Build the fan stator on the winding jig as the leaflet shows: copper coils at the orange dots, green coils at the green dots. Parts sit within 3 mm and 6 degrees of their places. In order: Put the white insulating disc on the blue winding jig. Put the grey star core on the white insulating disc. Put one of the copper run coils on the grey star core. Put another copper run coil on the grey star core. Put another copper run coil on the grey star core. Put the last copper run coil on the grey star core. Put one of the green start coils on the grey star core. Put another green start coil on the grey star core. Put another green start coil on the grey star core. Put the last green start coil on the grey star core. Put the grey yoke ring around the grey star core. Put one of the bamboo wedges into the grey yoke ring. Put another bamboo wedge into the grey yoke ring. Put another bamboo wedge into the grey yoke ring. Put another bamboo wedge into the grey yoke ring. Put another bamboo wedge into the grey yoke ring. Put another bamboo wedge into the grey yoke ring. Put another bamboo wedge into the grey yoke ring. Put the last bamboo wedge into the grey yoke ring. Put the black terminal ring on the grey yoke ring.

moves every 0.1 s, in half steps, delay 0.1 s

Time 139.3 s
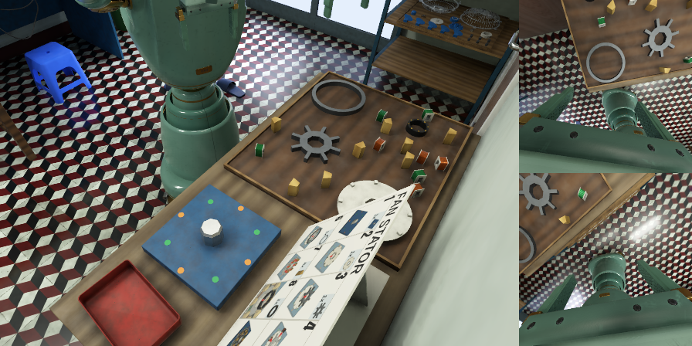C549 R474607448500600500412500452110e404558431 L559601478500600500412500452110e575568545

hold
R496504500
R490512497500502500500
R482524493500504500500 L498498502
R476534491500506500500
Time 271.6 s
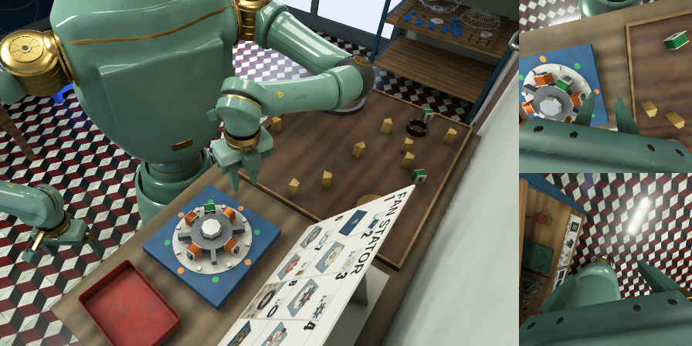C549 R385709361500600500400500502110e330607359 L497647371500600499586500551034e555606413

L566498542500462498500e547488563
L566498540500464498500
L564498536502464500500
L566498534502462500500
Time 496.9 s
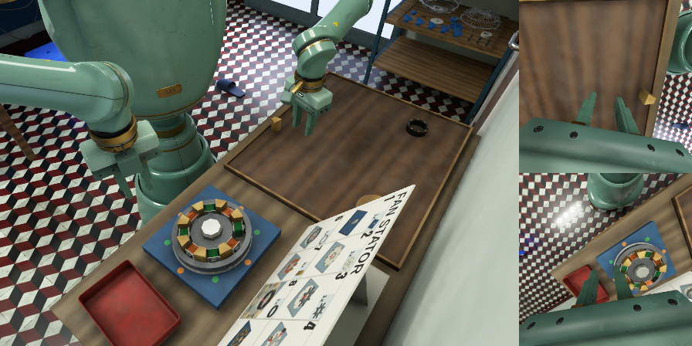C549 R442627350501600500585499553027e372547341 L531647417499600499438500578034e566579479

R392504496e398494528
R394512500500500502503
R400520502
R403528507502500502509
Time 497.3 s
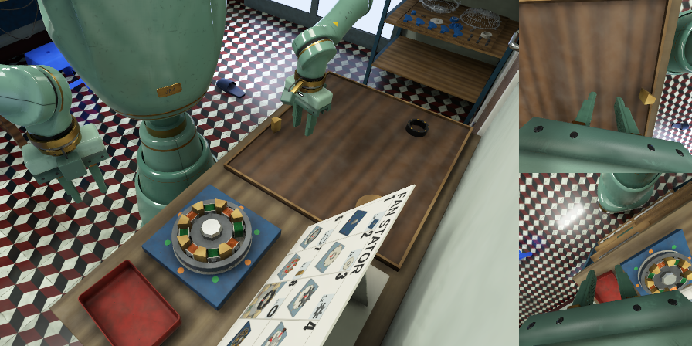C549 R423629349501600500585500553034e355547346 L531647417499600499438500578034e565579479

R413540511e419534546
R423554516500500502512e431542544
R431566516e442544543
R437574519500500500514
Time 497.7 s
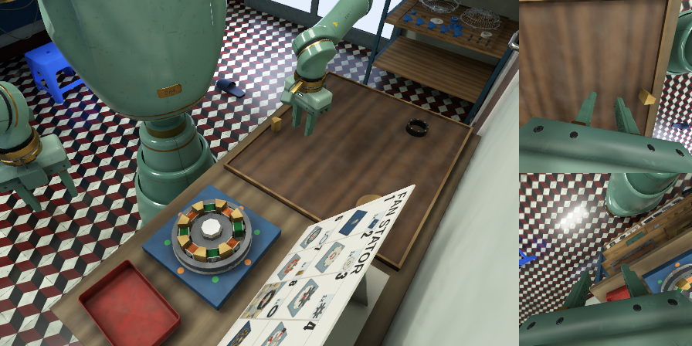C549 R402639352500600501585500553055e335556357 L531647417499600499438500578034e565579479

R445584525 L494502508
R456588530500500500514 L487502515
R466590530 L479504525500498500500
R470588530498500500511 L472504536502498500500
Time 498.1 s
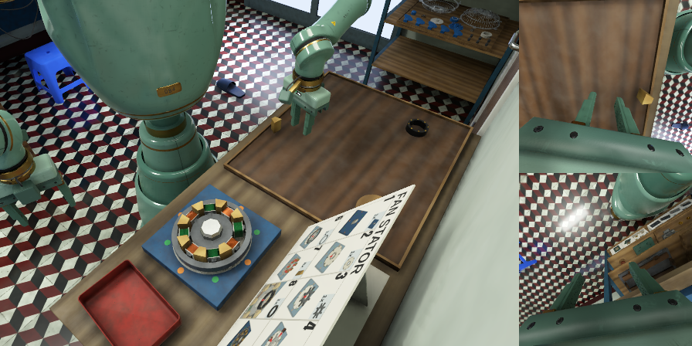C549 R392657357500600501585499553083e332563361 L529648419500600499438501578034e565579480

R474578527e504540502 L465504544
R477570523500500500509e502540504 L461504548502498500500
R481562519e508532500 L463504546
R485554515500500500505 L468506540
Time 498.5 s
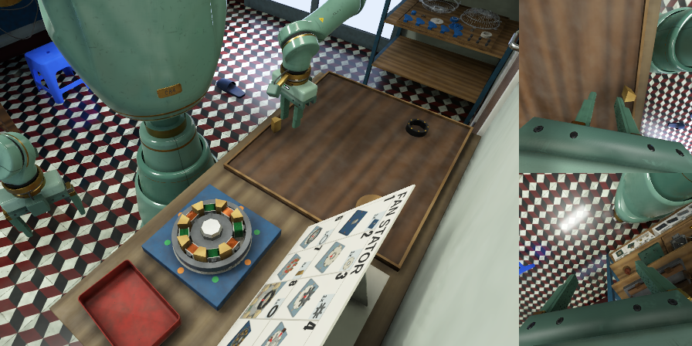C549 R387672362500600501585500553103e333569361 L523649426500600500437500577034e565580483

R487544515 L472510532
R491534512 L476512527
R494522508 L483512519
R496514506 L489510511
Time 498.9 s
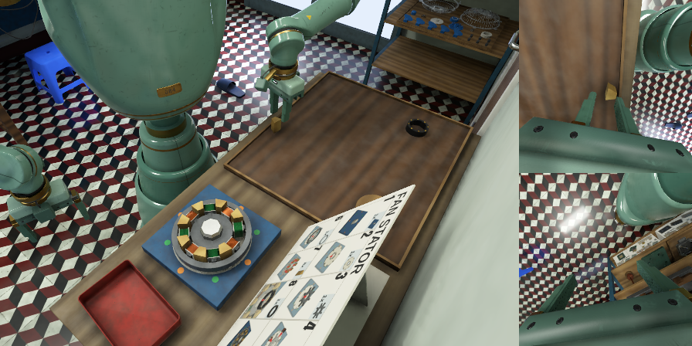C549 R384682365499600501585500553108e335574360 L517650434500600500436500577034e564581486

R496508504 L494504506
hold
hold
hold
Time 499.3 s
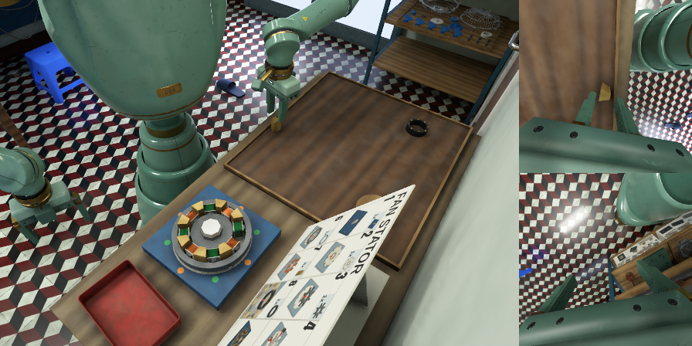C549 R383684365500600501585500553108e335575360 L515652435499600500437499577034e564582486

hold
L502502502
L502504502
L500508502
L498508502
L500510502
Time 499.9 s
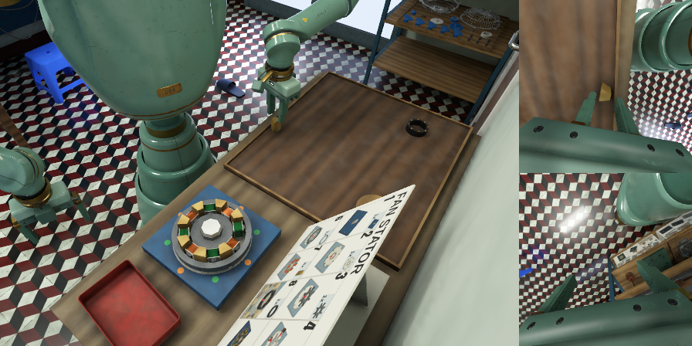C549 R383684365500600501585500553108e335575360 L515653435499600500437499577034e564582486

L500510502
L500510500
L500508500
L500506500
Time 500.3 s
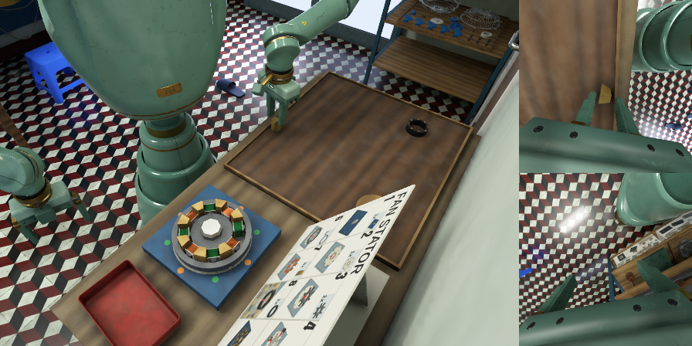C549 R383684365500600501585500553108e335575360 L515655435499600500436499577034e563583486

L500504500
hold
hold
L500500500500500500492
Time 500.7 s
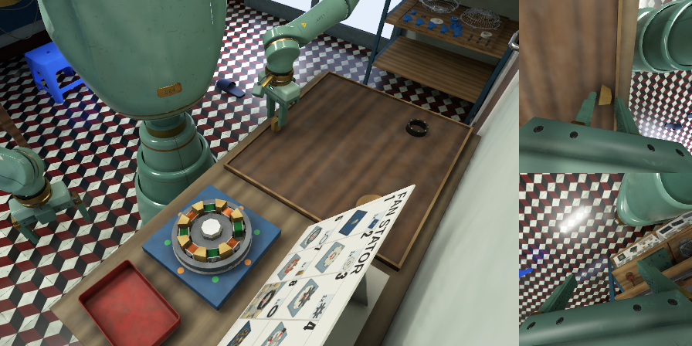C549 R383684365500600501585500553108e335575360 L515656435499600500437499577034e563583486

hold
hold
hold
L498498500500500500491
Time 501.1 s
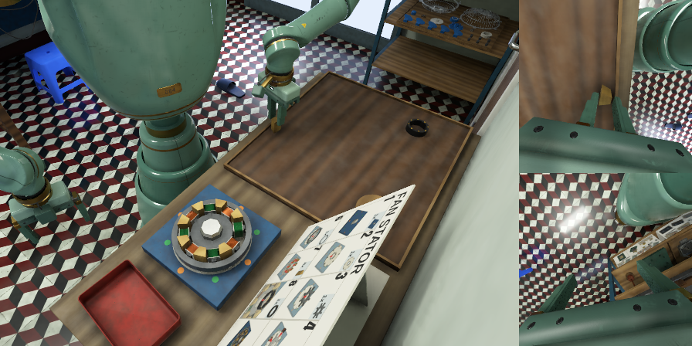C549 R383684365500600501585500553108e335575360 L516656435499600500437499577026e563583486

hold
L500500500
hold
L500500500500500500491
hold
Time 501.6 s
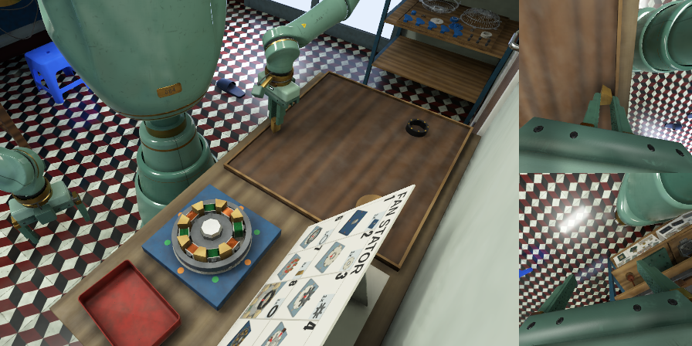C549 R383684365500600501585500553108e335575360 L515656435499600500437499577018e563584486

hold
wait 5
R500508500 L502488500500498498500
R500518502 L502478496
R500528504 L501468486500498500500
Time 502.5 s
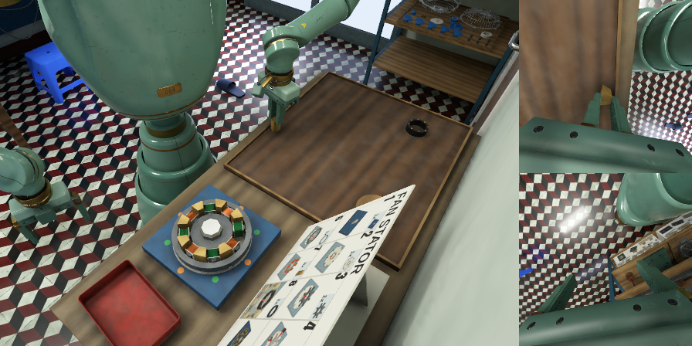C549 R383686365500600501585500553108e336576360 L516654435500600500436500577018e564583486

R498534502 L498462472500494500500
R500538504 L493460450500490500500
R500540504 L488464427500486500500
R500540504 L485466411500482500500
